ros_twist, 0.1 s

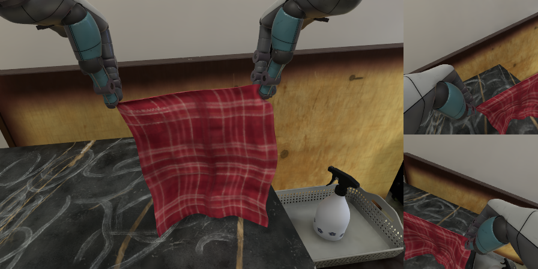R 545 44 1087, 0 23 -97, 100 1 0, 0, tips 21 49 154, 31 64 155, 6 60 154. L 546 295 1092, 1 -20 -98, -100 4 -2, 0, tips 20 -48 154, 25 -65 155, 9 -56 79. Camera 159 196 1228, 86 -9 -50, -12 -99 -3

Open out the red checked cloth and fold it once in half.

right_twist: {linear: {x: -0.009, y: -0.005, z: 0.017}, angular: {x: -0.02, y: 0.00, z: -0.04}}
right_gripper: {position: 0.000}
right_thumb: {thumb_x: 0.000, thumb_y: 0.000, thumb_z: 0.000}
right_index: {index_x: 0.000, index_y: 0.000, index_z: 0.000}
right_middle: {middle_x: 0.000, middle_y: 0.000, middle_z: 0.000}
left_twist: {linear: {x: -0.010, y: 0.009, z: 0.004}, angular: {x: -0.04, y: 0.06, z: 0.14}}
left_gripper: {position: 0.000}
left_thumb: {thumb_x: 0.000, thumb_y: 0.000, thumb_z: 0.000}
left_index: {index_x: 0.000, index_y: 0.000, index_z: 0.000}
left_middle: {middle_x: 0.000, middle_y: 0.000, middle_z: 0.000}
